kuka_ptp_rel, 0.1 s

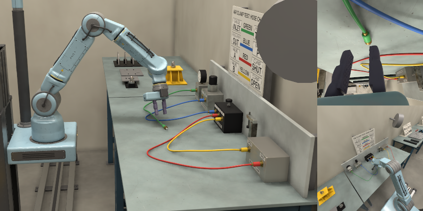R joints 6 27 -4 104 -44 51 75, 563 -150 924, 9 -40 -91, 97 24 -1, 27. Torso joints 429. Base. Camera 248 -1956 1519, 15 94 -30, 99 -16 2

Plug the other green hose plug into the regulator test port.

PTP_REL {A1 0.55, A2 1.58, A3 -0.43, A4 -0.72, A5 0.32, A6 -0.64, A7 0.51}
